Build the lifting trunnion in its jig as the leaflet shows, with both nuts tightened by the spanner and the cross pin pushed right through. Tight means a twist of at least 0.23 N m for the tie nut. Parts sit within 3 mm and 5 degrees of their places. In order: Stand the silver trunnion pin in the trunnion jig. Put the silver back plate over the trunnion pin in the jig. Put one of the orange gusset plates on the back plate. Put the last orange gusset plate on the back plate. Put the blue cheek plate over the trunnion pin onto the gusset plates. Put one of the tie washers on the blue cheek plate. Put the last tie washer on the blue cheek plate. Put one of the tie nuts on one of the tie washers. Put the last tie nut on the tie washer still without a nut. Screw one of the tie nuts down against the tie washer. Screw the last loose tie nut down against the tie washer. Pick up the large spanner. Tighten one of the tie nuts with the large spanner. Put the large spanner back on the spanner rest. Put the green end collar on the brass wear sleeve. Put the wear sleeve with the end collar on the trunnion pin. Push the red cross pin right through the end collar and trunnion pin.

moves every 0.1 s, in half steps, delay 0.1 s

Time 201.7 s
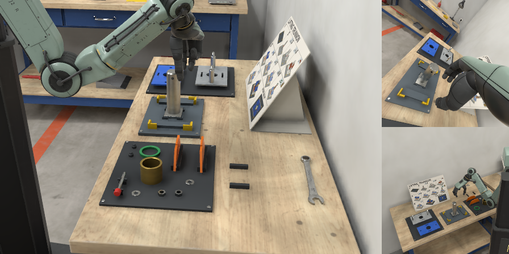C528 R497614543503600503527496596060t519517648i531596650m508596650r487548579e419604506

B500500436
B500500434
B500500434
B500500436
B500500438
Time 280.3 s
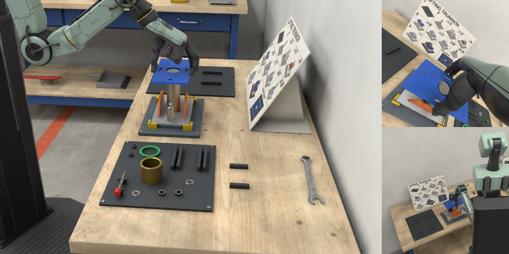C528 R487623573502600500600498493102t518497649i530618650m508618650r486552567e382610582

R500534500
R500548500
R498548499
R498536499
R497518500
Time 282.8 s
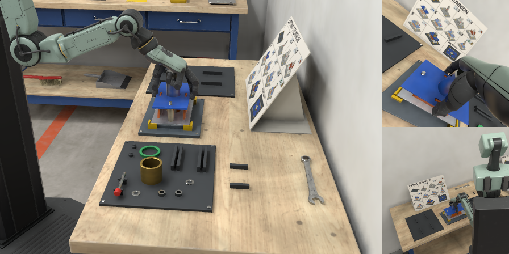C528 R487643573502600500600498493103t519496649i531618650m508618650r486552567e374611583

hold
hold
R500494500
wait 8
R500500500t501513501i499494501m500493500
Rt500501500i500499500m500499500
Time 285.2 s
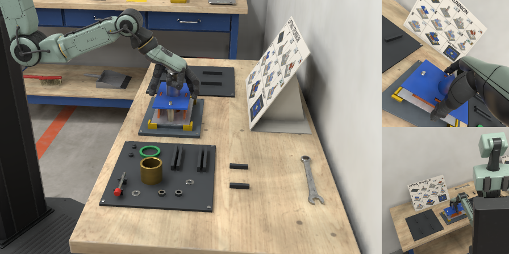C528 R486643573503600500600497493115t519488648i531624650m508626650r487550576e374611583

hold
hold
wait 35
R502494501
R503484503
R503470503
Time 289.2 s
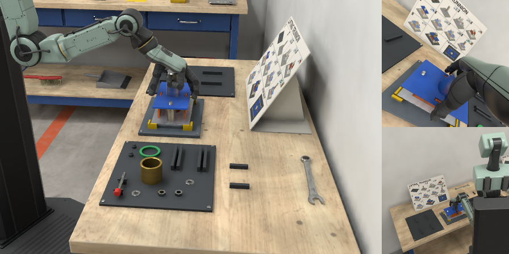C528 R487642573503600500600497493115t519487647i531625649m508626650r487548579e375611583

R502452501
R503442500
R501440498
R500440497
R498440499
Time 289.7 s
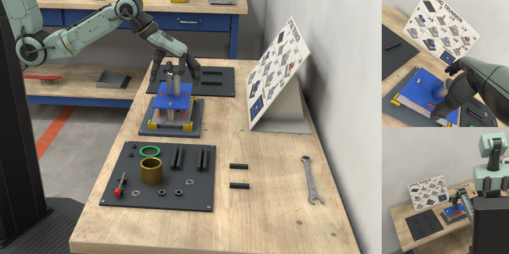C528 R487628573503600500600497493115t519487647i531625649m508626650r487548580e381610582

R500444500
R503458500
R503474500
hold
R500498500
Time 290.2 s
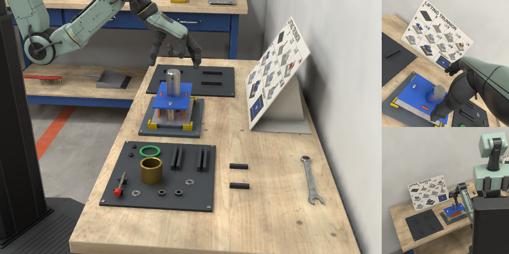C528 R487616573503600500600497493115t519487647i531625649m508626650r487548580e386609581

hold
hold
hold
hold
R501500498
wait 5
Ri499500500
Ri497500500m499490500
Ri494500500m498459491
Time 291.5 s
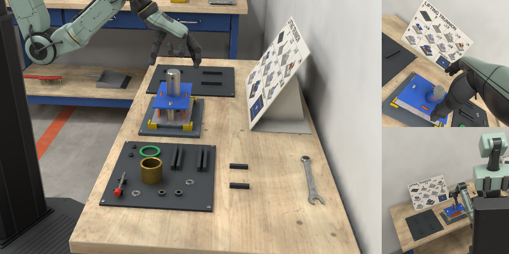C528 R487616573503600500600497493115t519487647i530626649m508623650r487548580e386609581

Ri492500500m499435466
Ri492500499m501444448
Rm503472458
hold
Rm500498492
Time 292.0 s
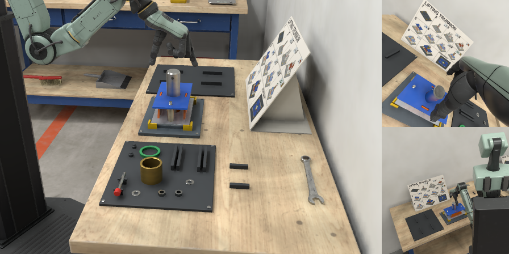C528 R487616573503600500600497493081t519487647i520622650m508552596r487548580e386609581

Rm500500494
Rm500500495
hold
Rm500500499
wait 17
R497498482500506500500t500506501i499498500
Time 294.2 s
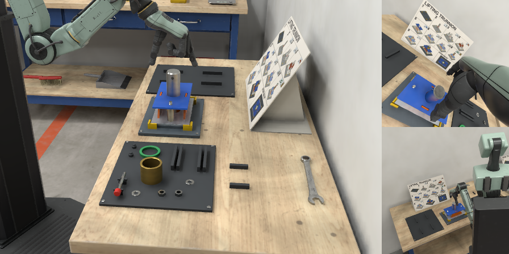C528 R487616573503600500600497493081t519487647i520621650m508552590r487548580e386609581

R489498460500514500500t500510501i499495500
R482500434500522500500t500512501i500493500
R480502411500530500500t500511500i500495499
R480504398500534500500t500510500i500496498
R481508394498536499500t500510500i500495499
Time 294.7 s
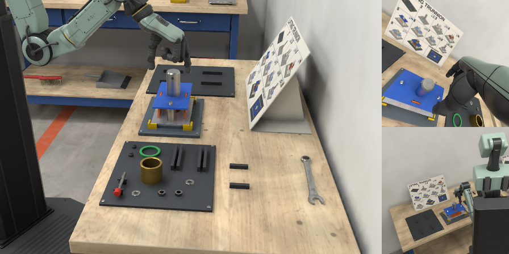C528 R484616556503600500596497474059t519503649i519610651m508552590r487548580e384609578

R479510395497538500500t500509496i500493500
R477508399497538500500t501510489i500490496
R480506398497536500500t501510484i500489489
R483504398497536500500i501490485
R482504395497536500500t501506491i502492486
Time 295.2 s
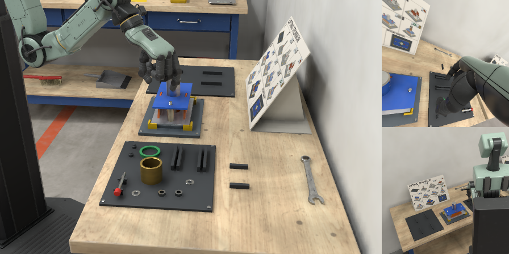C528 R478618528503600499582497442035t521520635i520595642m508552590r487548580e385608573

R479506395497536500500t501507495i502492491
R482504395497538500500t501508497i501492496
R485502395497538500500t501502499i501497499
R485502395496536499500i500497500
R485506395496536499500i500498500
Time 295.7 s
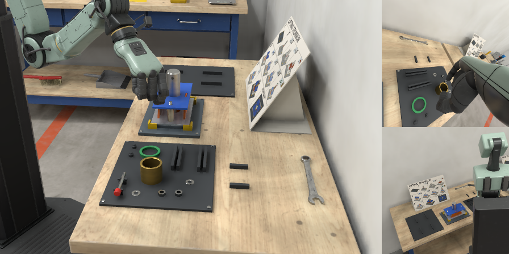C528 R474620499503600498557497418022t522528629i523584630m508552590r487548580e391605564

R483518398497536500500t500503500
R479532403497534500500t500502500i500498500
R479552415497530500500t500506498i501494498m500500497r500501498
R482572431497526500500t500502500i500500501m500501500r500501500
R486586450496518499500i500502501m500500501r500500501
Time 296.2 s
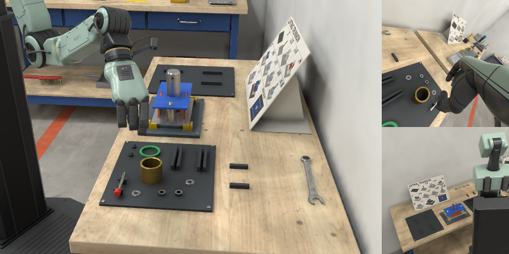C528 R468631471501600496526496404015t522532628i523579630m508552588r486549578e395602555

R492596468496512499500
R494602482497508500500
R498598490
R497576497498502499500
R499548504
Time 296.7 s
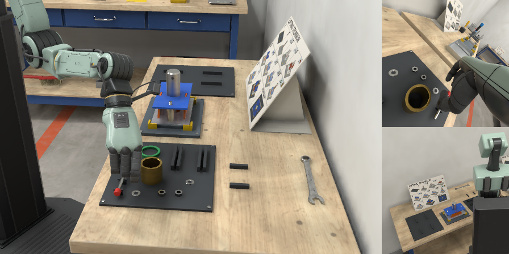C528 R466655466501600496520496402017t522531629i523582631m508552590r487548580e393602555

R501522506
hold
R502500501
hold
R501502498
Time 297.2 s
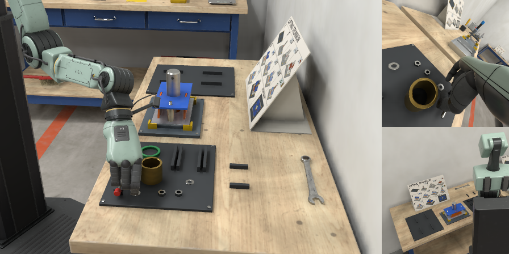C528 R466659466501600495520495402017t522531629i523582631m508552590r487548580e393603556

R504502498
R508504496499500502500
R508504496
R505506497
R504508498
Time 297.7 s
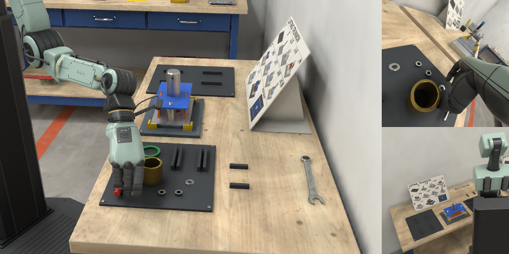C528 R468660465501600494520494402017t522531629i523582631m508552590r487548580e395602555

R503508500
R503508500
R500510500
R500510500
R498510499
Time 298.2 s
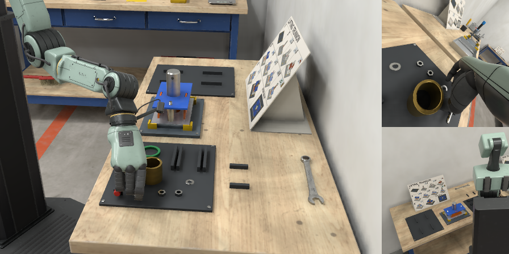C528 R468663465501600494520494402017t522531629i523582631m508552590r487548580e395602554

R498510499
R498510499
R500506500
R500500500
hold
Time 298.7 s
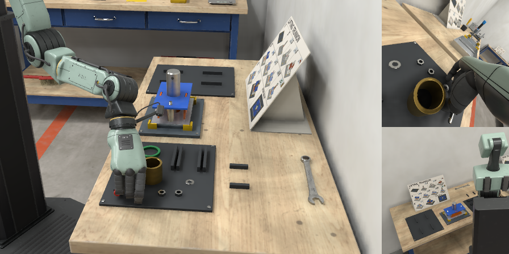C528 R468664465501600494520494402017t522531628i523582631m508552590r487548580e395601554

R500500500
hold
Rt500499500
hold
Rt500504500i500496500
Rt500505500i500495500
Ri501495500
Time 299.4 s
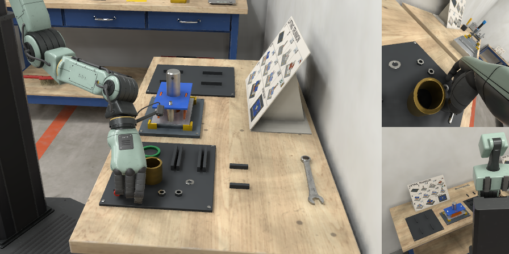C528 R468664465501600494520494402015t522532629i523580631m508552590r487548580e395602554

Ri501495500
Rt500501500i501495500
Rt500502500i500495500
Rt500503500i500495500
Rt500503500i500495500
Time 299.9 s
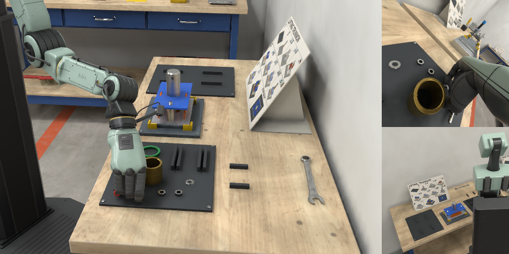C528 R468664465501600494520494402007t522537629i524572631m508552590r487548580e395602554

R500502500t500499500i500499500
Rt500502499i501497498m500500498r500500498
Rt500503498i501497497m500499496r500500496
Rt500504498i500496498
Ri500496498m500500496r500500496
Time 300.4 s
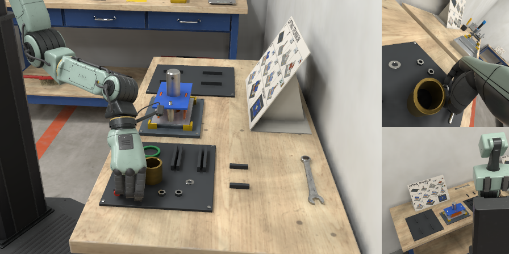C528 R468664465501600494520494402006t522537629i524571631m508552587r487548577e395602554

R500502500m500500496r500500497
Rm500500496r500500497
R500504500m500500496r500501497
hold
R500502500m500501497r500501498
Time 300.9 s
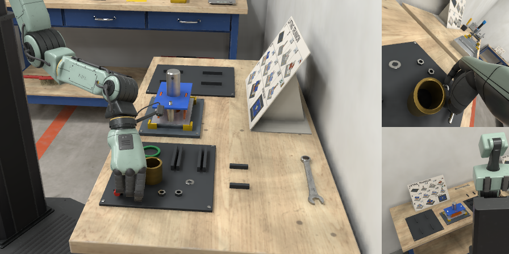C528 R468664465501600494520494402006t522537629i524571631m508552580r486549572e395602554

hold
Rm500501498r500501498
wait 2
R498492499
R498482499
R499476502
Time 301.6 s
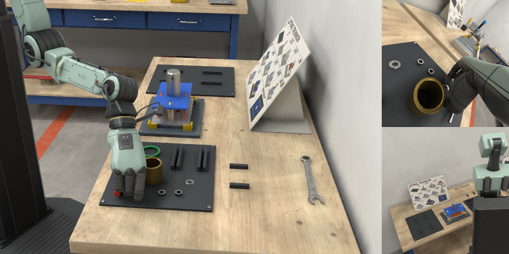C528 R468663465501600494520494402006t522537629i524571631m508553577r486550569e395602554

R498472509500498500500
R490464525500490500500
R480456543500484500500
R471454561500480500500
R466454576500476500500
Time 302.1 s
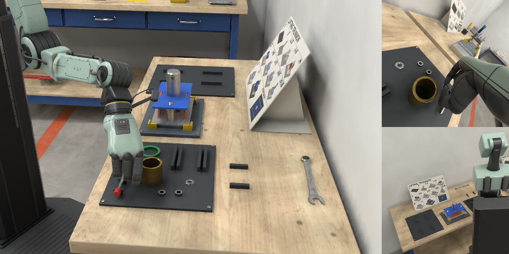C528 R465653472501600494528494404006t522537629i524571631m508553577r486550569e387606562

R466454586502472501500
R468454590502470501500
R472456591502468501500
R477458592502468501500
R481460590502468501500
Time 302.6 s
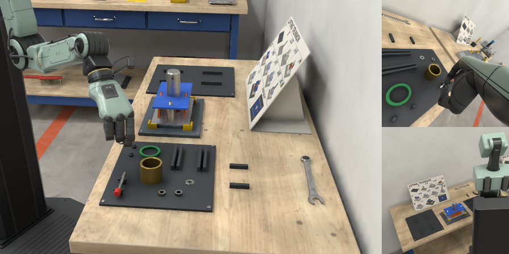C528 R456640496503600494553493415006t522537629i524571631m508553577r486550569e372611577

R485460588503466500500
R488458588503466500500
R488454591502466501500
R494452596503464503500
R501450597504464501500
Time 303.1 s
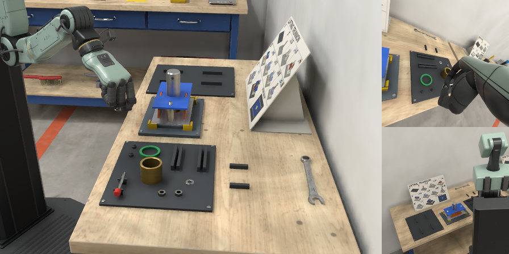C528 R452628521504600494577493436006t522537629i524571631m508553577r486550569e362612585

R510452596503466500500
R519452593502464501500
R528454592502464501500
R536456589503466500500
R541456585504466501500
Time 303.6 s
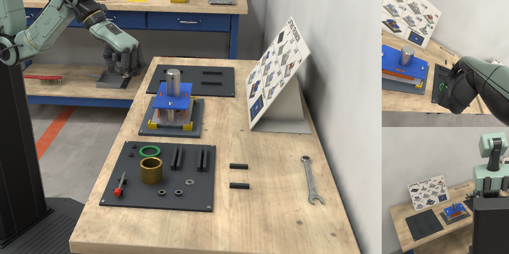C528 R456615546505600496593493465006t522537629i524571631m508553577r486550569e363612584

R544456582504466501500
R550456577503466500500
R557456575503466500500
R562462576502466501500
R564472580502466501500
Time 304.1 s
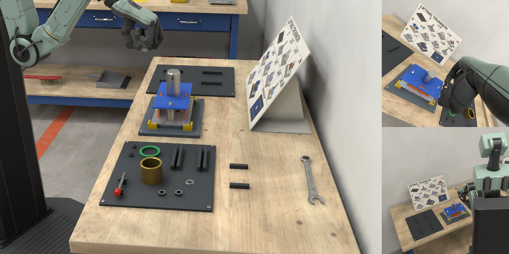C528 R469603568506600498600494496006t522537629i524571631m508553577r486550569e382610580

R565496579503468500500
R563524575503470500500
R553552561501474498500
R543574545503480497500
R528594528503488497500
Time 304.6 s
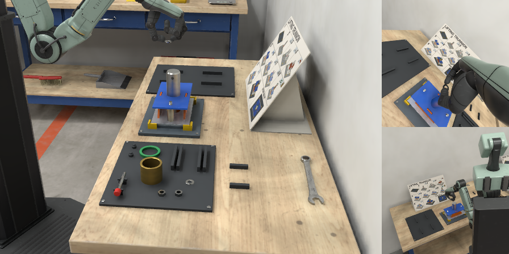C528 R485609587505600500597496523006t522537629i524571631m508553577r486550569e388608582

R516606518503494497500
R508604512501496498500
R504594508
R503574505
R505554504500500497500
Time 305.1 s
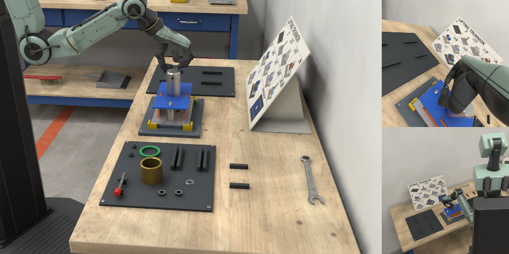C528 R488635592504600501596496528006t522537629i524571631m508553577r486550569e379610583

R502532501
R500512500
hold
hold
hold
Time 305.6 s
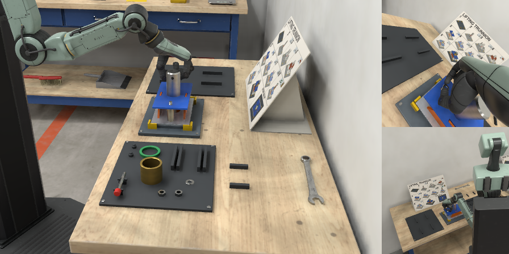C528 R489641592505600501596495528006t522537629i524571631m508553577r486550569e377611584

R500502500500500497500
R499504502
R499506502500500497500
R500508500498500499500
R500510500
R499510502
